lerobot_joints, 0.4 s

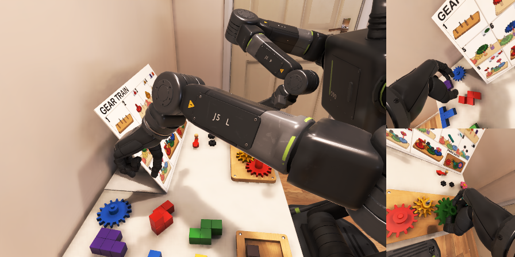R joints 116 4 -108 133 78 -102 161, 325 -33 826, 1 0 -100, 84 -54 1, 16, tips 16 25 107, 17 67 108, 6 45 63, -10 43 56, -22 42 51. L joints 107 52 -92 92 74 -63 37, 621 260 902, 0 0 -100, -99 14 0, 34, tips 15 -22 124, 24 -72 125, 7 -72 125, -10 -40 66, -22 -39 59. Torso joints 180. Base. Camera 460 637 1235, 10 -86 -50, -99 -9 -4
{"right_j1.pos": 116.3, "right_j2.pos": 3.9, "right_j3.pos": -107.5, "right_j4.pos": 133.2, "right_j5.pos": 78.3, "right_j6.pos": -102.1, "right_j7.pos": 160.7, "right_grip.pos": 17, "right_thumb_x.pos": 16.3, "right_thumb_y.pos": 24.7, "right_thumb_z.pos": 106.7, "right_index_x.pos": 17.4, "right_index_y.pos": 67.3, "right_index_z.pos": 108.0, "right_middle_x.pos": 6.1, "right_middle_y.pos": 44.8, "right_middle_z.pos": 63.3, "right_ring_x.pos": -10.0, "right_ring_y.pos": 42.8, "right_ring_z.pos": 55.9, "right_little_x.pos": -21.8, "right_little_y.pos": 41.7, "right_little_z.pos": 51.1, "left_j1.pos": 107.1, "left_j2.pos": 51.8, "left_j3.pos": -92.2, "left_j4.pos": 91.9, "left_j5.pos": 73.7, "left_j6.pos": -62.7, "left_j7.pos": 36.8, "left_grip.pos": 36, "left_thumb_x.pos": 15.2, "left_thumb_y.pos": -22.3, "left_thumb_z.pos": 123.9, "left_index_x.pos": 23.7, "left_index_y.pos": -71.8, "left_index_z.pos": 125.1, "left_middle_x.pos": 6.5, "left_middle_y.pos": -71.6, "left_middle_z.pos": 124.7, "left_ring_x.pos": -9.7, "left_ring_y.pos": -40.4, "left_ring_z.pos": 65.8, "left_little_x.pos": -21.7, "left_little_y.pos": -39.3, "left_little_z.pos": 59.2, "t1.pos": 179.9, "forward.pos": 0.0, "left.pos": 0.0, "turn_left.pos": 0.0}

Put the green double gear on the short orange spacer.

{"right_j1.pos": 114.3, "right_j2.pos": 3.0, "right_j3.pos": -110.0, "right_j4.pos": 132.3, "right_j5.pos": 75.8, "right_j6.pos": -101.6, "right_j7.pos": 162.1, "right_grip.pos": 2, "right_thumb_x.pos": 17.2, "right_thumb_y.pos": 28.7, "right_thumb_z.pos": 104.8, "right_index_x.pos": 18.2, "right_index_y.pos": 61.2, "right_index_z.pos": 106.2, "right_middle_x.pos": 6.1, "right_middle_y.pos": 44.8, "right_middle_z.pos": 63.4, "right_ring_x.pos": -10.0, "right_ring_y.pos": 42.8, "right_ring_z.pos": 56.9, "right_little_x.pos": -21.1, "right_little_y.pos": 40.8, "right_little_z.pos": 52.0, "left_j1.pos": 107.1, "left_j2.pos": 51.8, "left_j3.pos": -92.2, "left_j4.pos": 92.0, "left_j5.pos": 73.7, "left_j6.pos": -62.7, "left_j7.pos": 36.8, "left_grip.pos": 35, "left_thumb_x.pos": 15.3, "left_thumb_y.pos": -22.3, "left_thumb_z.pos": 123.9, "left_index_x.pos": 23.7, "left_index_y.pos": -71.1, "left_index_z.pos": 125.0, "left_middle_x.pos": 6.6, "left_middle_y.pos": -71.6, "left_middle_z.pos": 124.7, "left_ring_x.pos": -9.8, "left_ring_y.pos": -40.2, "left_ring_z.pos": 65.3, "left_little_x.pos": -21.3, "left_little_y.pos": -39.2, "left_little_z.pos": 58.6, "t1.pos": 179.9, "forward.pos": 0.1, "left.pos": -0.1, "turn_left.pos": 0.0}
